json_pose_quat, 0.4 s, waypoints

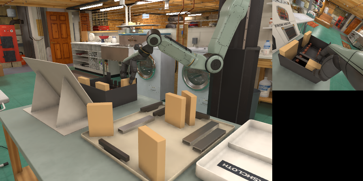R 369 -488 122, 18 -7 -98, -33 -94 1, 19, tips 20 37 148, 31 75 150, 8 75 150, -14 51 67. Base. Camera 1277 37 370, -85 -45 -28, -46 89 -2
{"arm": {"position": [0.369, -0.488, 0.122], "rotation": [0.020, 0.982, -0.165, 0.094], "gripper": 0.019, "thumb": [0.020, 0.037, 0.148], "index": [0.031, 0.075, 0.150], "middle": [0.008, 0.075, 0.150], "ring": [-0.014, 0.051, 0.067]}, "base": [0.000, 0.000, 0.000]}

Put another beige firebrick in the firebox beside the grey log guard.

{"arm": {"position": [0.368, -0.487, 0.120], "rotation": [0.024, 0.981, -0.165, 0.095], "gripper": 0.004, "thumb": [0.023, 0.069, 0.136], "index": [0.029, 0.058, 0.144], "middle": [0.007, 0.059, 0.143]}, "base": [0.000, 0.000, -0.001]}
